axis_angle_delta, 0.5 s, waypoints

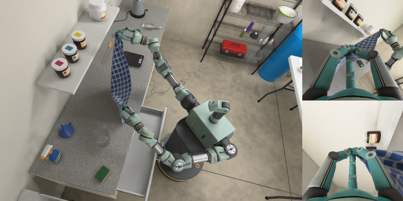R 332 -769 1489, 76 -62 19, 49 35 -80, 0, tips 0 -6 147, 6 2 146, -8 4 147. L 533 -344 1321, 12 -99 3, -36 -2 93, 3, tips 0 7 146, 9 5 145, 6 -8 145. Camera 765 154 2348, -34 -38 -86, -84 53 10

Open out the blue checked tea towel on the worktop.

right position: -1.9 -9.3 -7.9; rotation: 0.54 -0.05 -0.84 14.7; gripper: 4.0; thumb: 0.0 2.9 -2.1; index: -3.3 -1.7 -3.1; middle: 3.5 -2.0 -3.2
left position: 0.4 -3.0 3.2; rotation: 0.26 -0.71 0.65 5.8; gripper: 4.3; thumb: 0.0 -2.8 -2.0; index: -3.6 1.1 -3.0; middle: 2.5 2.7 -3.2
